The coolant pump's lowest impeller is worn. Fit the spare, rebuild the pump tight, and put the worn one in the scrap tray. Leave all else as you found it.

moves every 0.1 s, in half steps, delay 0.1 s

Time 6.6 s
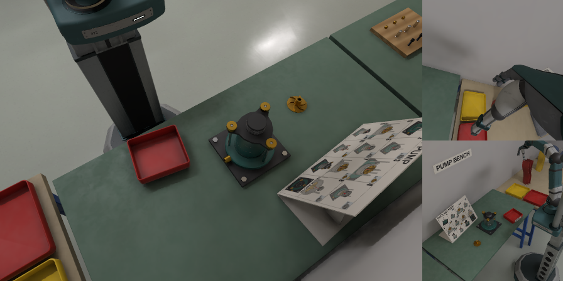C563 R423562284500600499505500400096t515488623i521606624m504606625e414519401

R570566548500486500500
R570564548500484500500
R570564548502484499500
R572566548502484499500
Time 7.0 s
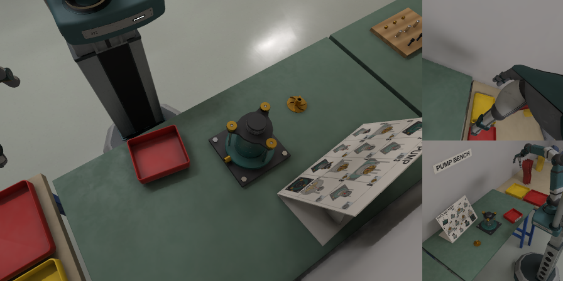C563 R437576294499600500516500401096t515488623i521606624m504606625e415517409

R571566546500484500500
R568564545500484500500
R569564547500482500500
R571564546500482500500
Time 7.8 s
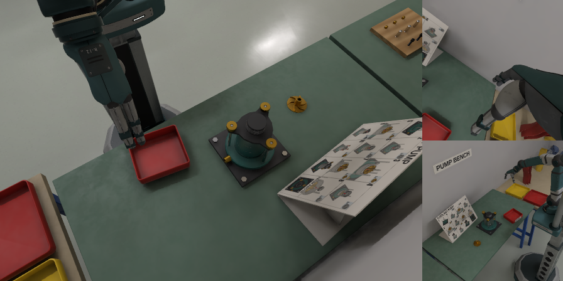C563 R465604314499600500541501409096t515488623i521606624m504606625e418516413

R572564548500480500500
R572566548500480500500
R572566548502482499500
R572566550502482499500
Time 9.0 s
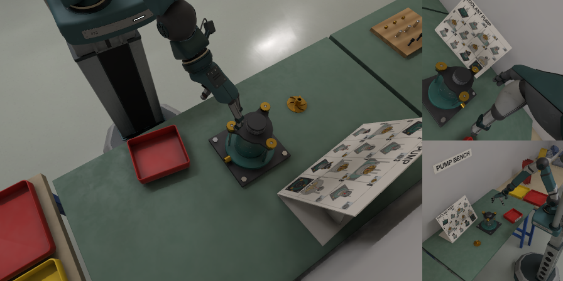C563 R508645343499600500574501433096t515488623i521606624m504606625e442525397

R514510510
hold
R501500502500500500500
hold
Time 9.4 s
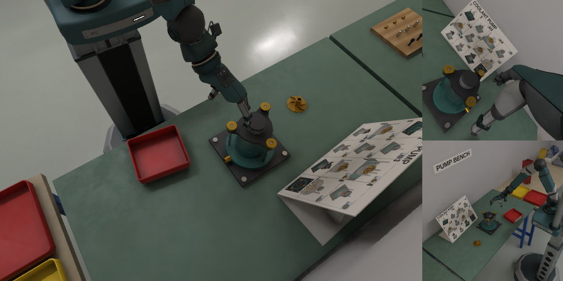C563 R512648345500600500576500435096t515488623i521606624m504606625e445527396

R501500502502502499500
R502500506509512496500
R505500513521528492500
R507500519536548488500
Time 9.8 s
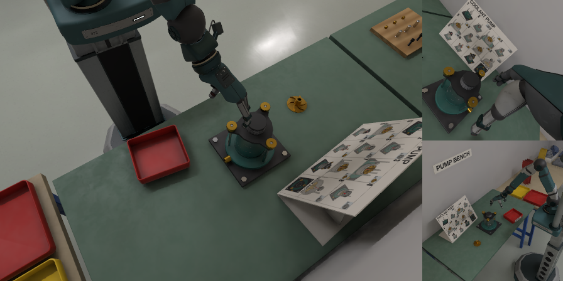C563 R512648346502600505572502430096t515488623i521606624m504606625e445527397

R511500524546564485500
R515500522550578485500
R519500521553586486500
R521500516551592489500
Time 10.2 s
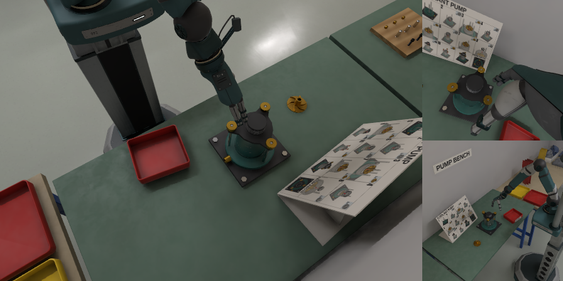C563 R516648352522592532531525408096t515488623i521606624m504606625e446527397

R521500511548596492500
R520502503545596496500
R518504495542598497500
R514508491537600501500
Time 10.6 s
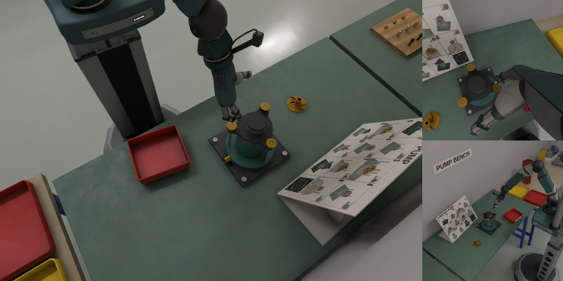C563 R521648354553577536470556423096t515488623i521606624m504606625e449528397

R510510488534600504500
R509512484531602508500
R504516483525600510500
R499518485519592512500
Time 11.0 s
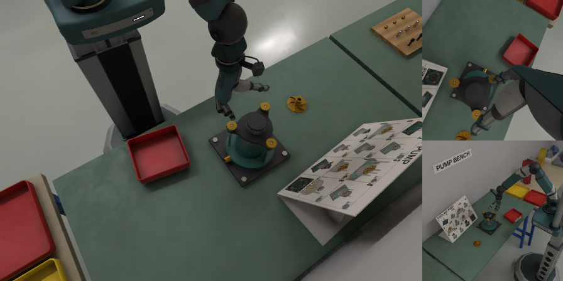C563 R524650350567574506428567480096t515488623i521606624m504606625e455532395

R497516486515578511500
R496512489510558509500
R497508493505538507500
R499504496501518504500
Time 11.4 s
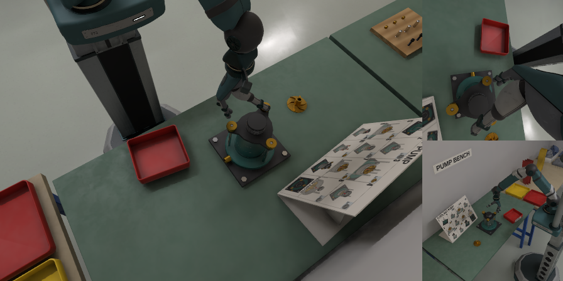C563 R523653347557579481425561525096t515488623i521606624m504606625e460537392

hold
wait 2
Ri499500500m500493500
Ri497500500m500467494
Ri495500500m501444473
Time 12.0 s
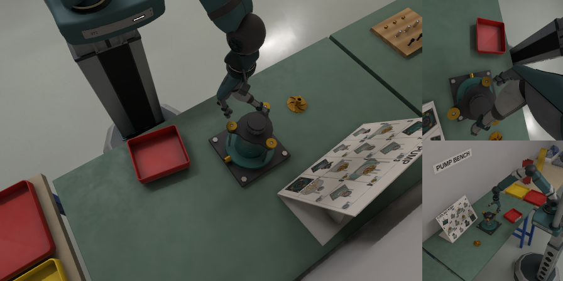C563 R523654346556580479425560529096t515488623i521606624m504605625e461538391

Ri495500500m502448456
R500500500500500500500m502470459
hold
Rm500497492
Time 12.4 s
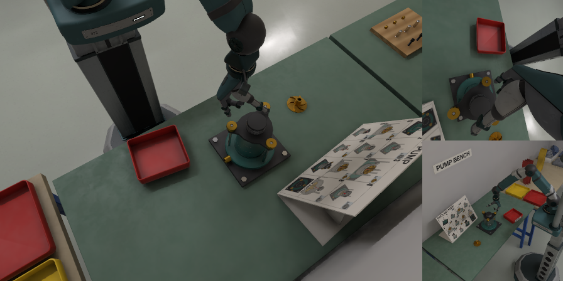C563 R523654346556580479425560529072t515488623i516605624m506546586e461538391

Rm500499495
hold
hold
hold
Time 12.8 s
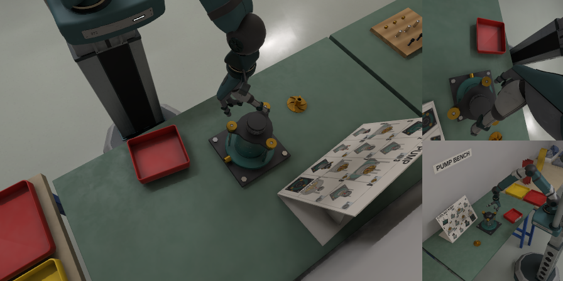C563 R523654346556580479425560529072t515488623i515605624m506543576e461538391

R498514501
R498528501
R498534501
R501532497
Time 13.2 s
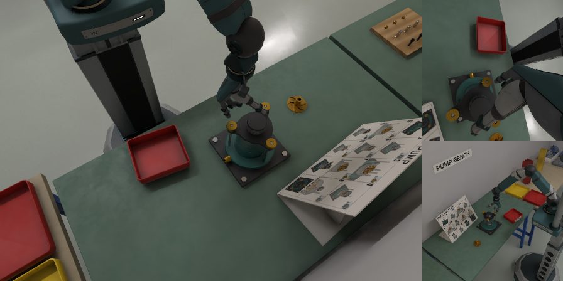C563 R523657347556580479425560529072t515488623i515605624m506543575e462539390

R508520488
R513508482499492498500
R509502495499452498500
R502502510499406498500i503496502
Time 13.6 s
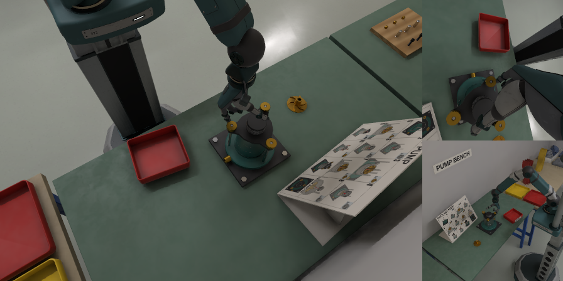C563 R524661345556580480425560527074t515488623i513609622m506543575e464542388

R495500515499384498500i505495503
R490500514499380498500i507493504
R488500513499378498500i508492504
R488502513499378496500i508491504
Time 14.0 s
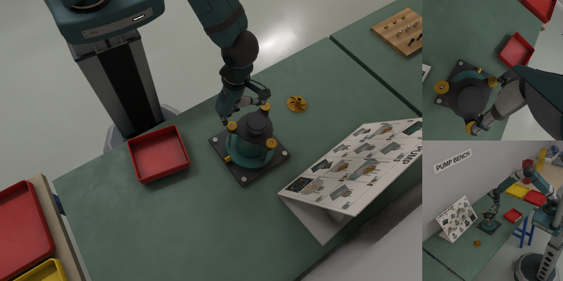C563 R522661350554580525426560469074t515488623i511610621m506543575e462541388

R485502512499378496500i508490505
R484500508499376498500i508488505
R485502506499376498500i507487506
R482502505499378498500i506484506
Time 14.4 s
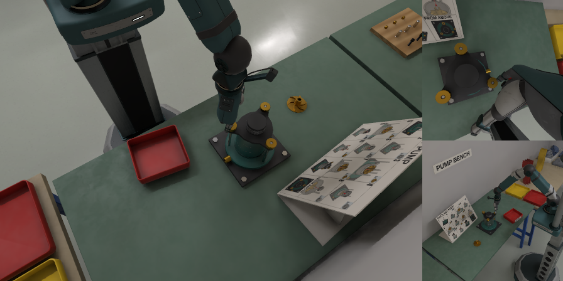C563 R516661353516580559478561424075t515488623i514612621m506543575e461541386

R481502501499378498500i504483506
R478504498500378500500i502482506
R474504495501378502500i502484505
R472502489501378504500i498485504
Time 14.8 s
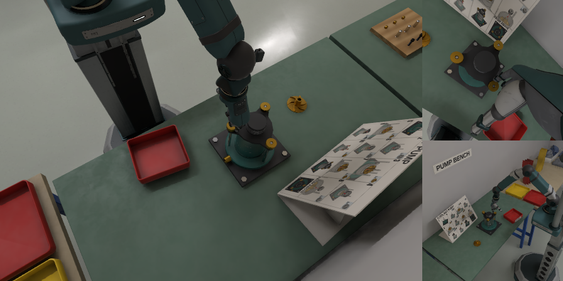C563 R511661351466581548547559435073t515488623i521607624m506543575e461542385

R473500485501380504500
R475500479501380504500i494487503
R479500474501382504500i493487503
R484502470501382504500i492486503
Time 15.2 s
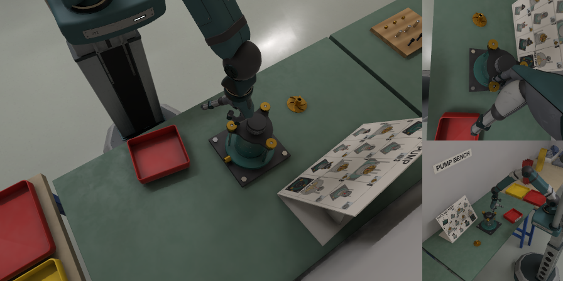C563 R508661347441581502580559496072t515488623i523606624m506543575e463543384

R492502467501382504500i491486503
R502502465501382502500i490486503
R513502465500382500500
R525500469499384498500i489491501
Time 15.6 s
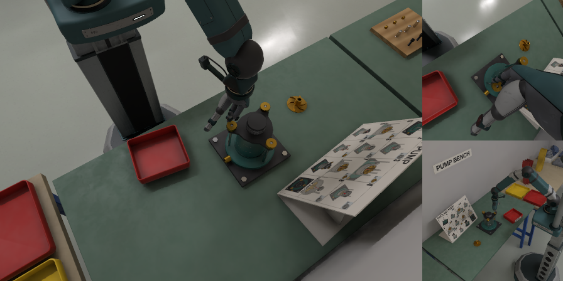C563 R507661341459580455552560560069t515488623i522601626m506543575e464544384

R535498478499384496500i490497500
R540496487499382496500i490503498
R542494499499382496500i492508497
R537494503499398496500i491510496
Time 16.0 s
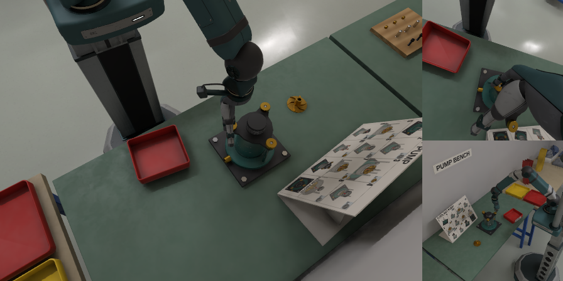C563 R513662335509581441487559579065t515488623i518592628m506543575e464544384

R503492497497480499500i490511496
R465492492497570499500i489511495
R452488508500614500500i490510495
R457484527500622500500i493509495
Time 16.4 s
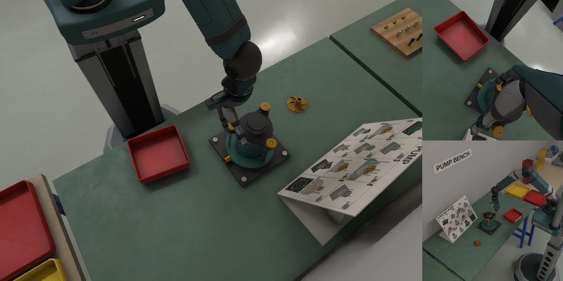C563 R514661333521580444472560575069t515488623i513600625m506543575e462543384

R473488540500622500500i495508496
R487492544500622500500i500503499
R500496540500622500500i504498502
R511498534500620500500i505496503
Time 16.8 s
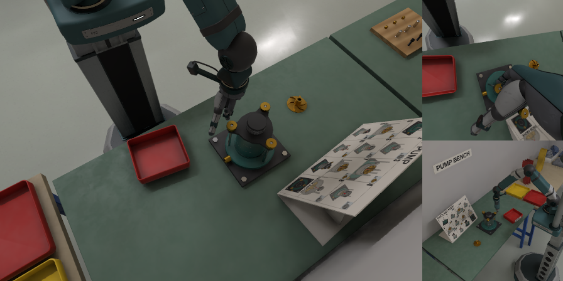C563 R505658341469580448541560568074t515488623i510610621m506543575e461540387

R521502528500620500500
R526502522500620500500
R528500513500618500500
R527500503500618500500
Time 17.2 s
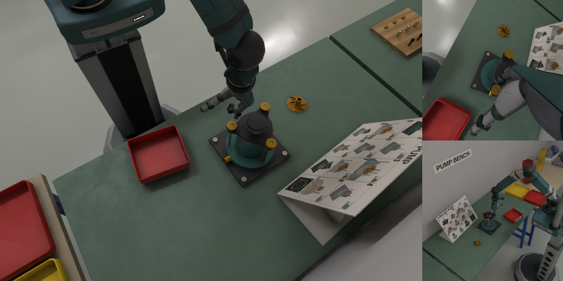C563 R508658349440580492579560510072t515488623i515606624m506543575e463542387

R522500496500620500500
R516500492500612500500
R509500495500570500500
R504500499
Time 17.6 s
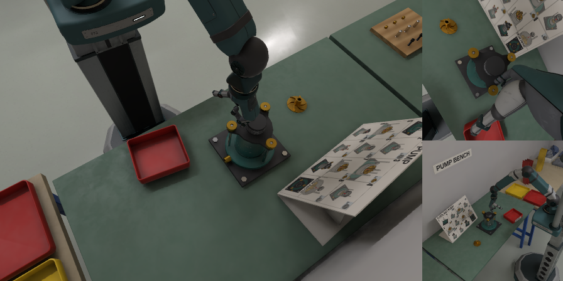C563 R514658351455579541559561446072t515488623i515606624m506543575e463544385

hold
hold
R502498495499550498500
R503498490500598500500
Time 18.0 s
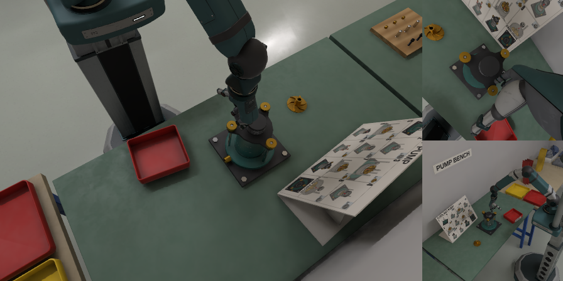C563 R514658351460580545553561440072t515488623i515606624m506543575e463544384

R498500490500616500500
R495500493500618500500
R495500498500620500500
R497498503500620500500
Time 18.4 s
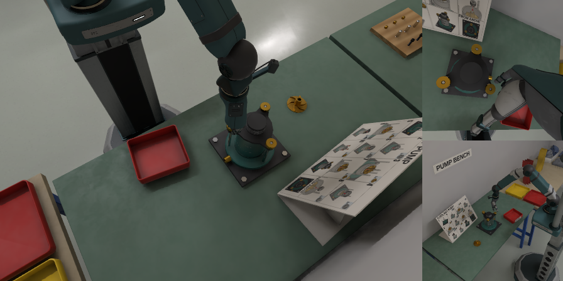C563 R516658349504580560494560420072t515488623i515606624m506543575e460541384

R500500506500618500500
R505502507500618500500
R509506507500618500500
R515510505500618500500
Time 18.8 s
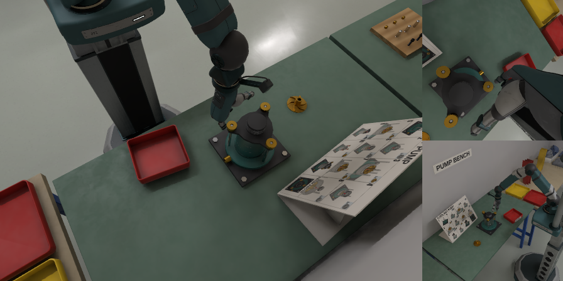C563 R518658349549580534434560455072t515488623i515606624m506543575e459538388

R521512499500618500500
R524512489500612500500
R519508478500570500500
R512504476500518500500
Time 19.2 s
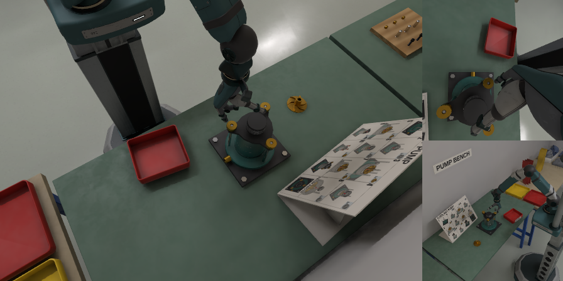C563 R522661347558580485423560520072t515488623i515606624m506543575e462540389

R503502492500456500500
R499500509500406500500i503497502
R495502515499382498500i505495503
R490502514499378498500
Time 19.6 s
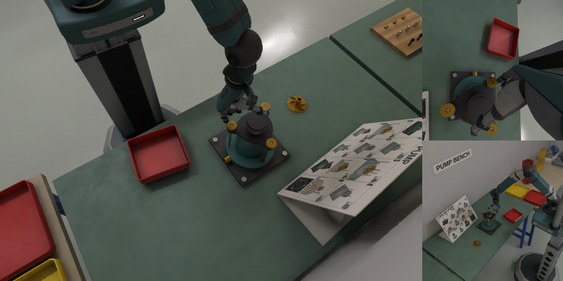C563 R523661347559580499420559503074t515488623i512610622m506543575e463541388

R488500513499378498500i506493503
R488502513499376498500i506493504
R486502509499376496500i506492504
R483500506499378496500i506490504
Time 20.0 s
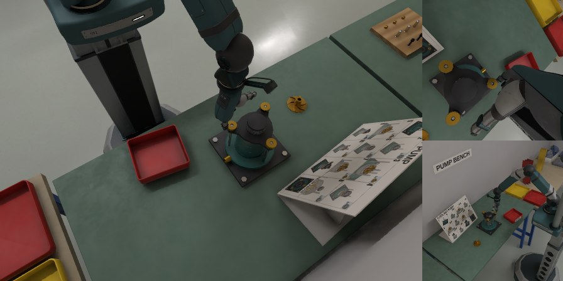C563 R519661352539580546447560440074t515488623i513610622m506543575e461541387

R482500505499378498500i505489504
R484500504500376500500i504488504
R483502500500376500500i503487505
R479502495500378500500i502486505
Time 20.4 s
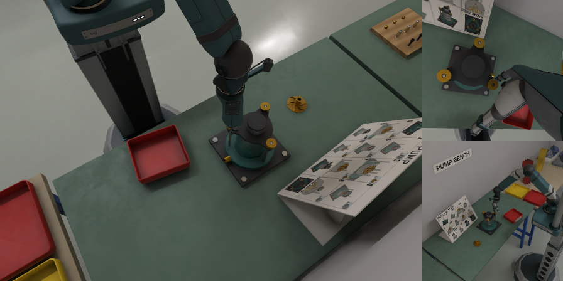C563 R514661352490580559514560421074t515488623i517610622m506543575e461542385

R477502491500378500500i501486505
R479502491501378502500i500486504
R481502490501378502500
R482502487501378504500i499487504
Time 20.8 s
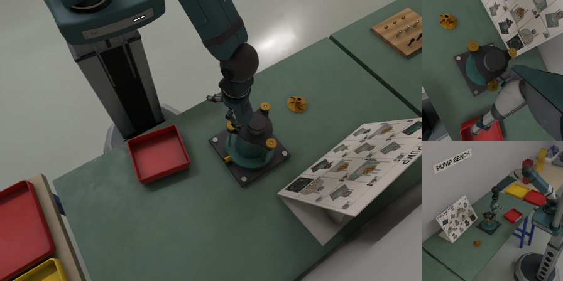C563 R509661349448581528571559461073t515488623i519607623m506543575e462543384

R483502483501378504500
R486500480501378504500i499488504
R491500476501380504500i498487504
R496502474501380504500
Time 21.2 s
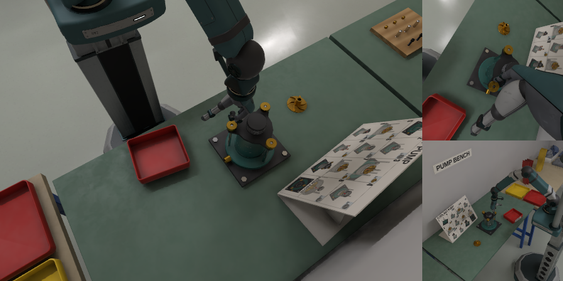C563 R508661344445580476574560530073t515488623i518608623m506543575e463544385

R505502474501380502500i497484504
R512502474500380500500
R519502476500380500500i496484504
R526502477500380500500
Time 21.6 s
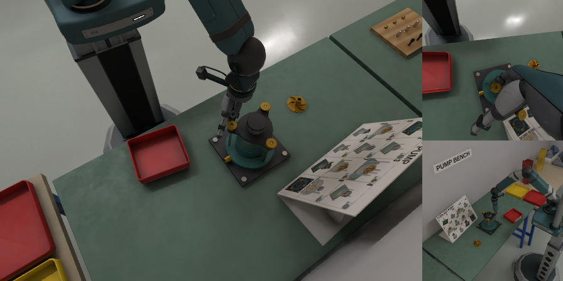C563 R511661339482580443523560577072t515488623i519605624m506543575e464544385

R534500483499380498500i496488503
R533498485499398496500
R502496478497480497500i495491502
R469492473497568497500i494493501
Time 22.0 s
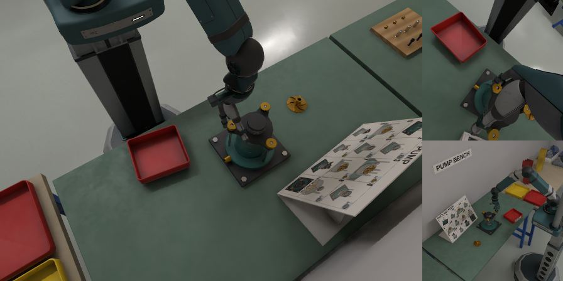C563 R517661336530581450457559569069t515488623i520601626m506543575e464544385

R454490498497610499500i494499499
R457486527497618499500i499509498
R473488542499620498500i501513497
R488492541500612500500i502513497
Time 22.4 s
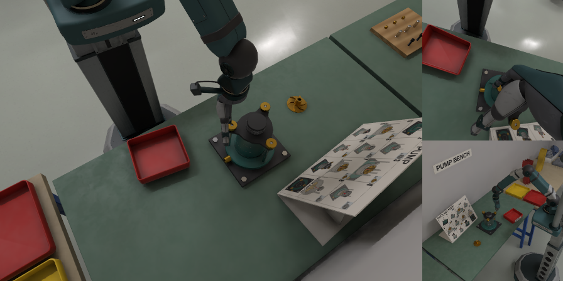C563 R508659336494580440508560579065t515488623i513593627m506543575e461541385

R495498526501570502500
R497500508500526500500
R498500501
hold
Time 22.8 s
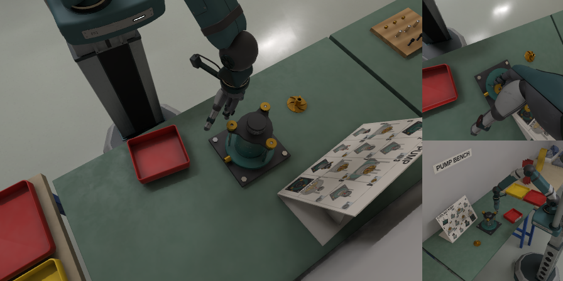C563 R505658342464580452548560564071t515488623i515604624m506543575e461540387

R503500503501508502500
R508500514501548502500
R513498527500592500500
R520498529500614500500
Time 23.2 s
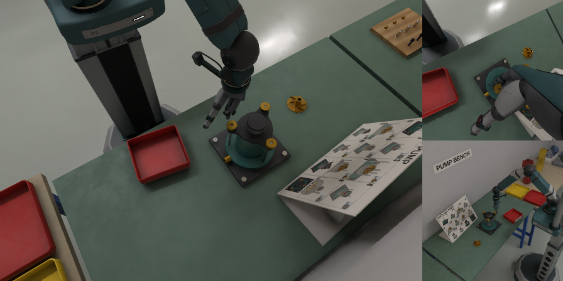C563 R506658344457580458557560556071t515488623i515604624m506543575e461541387

R523498521500618500500
R526500512500618500500
R527498503500618500500
R522498496500620500500
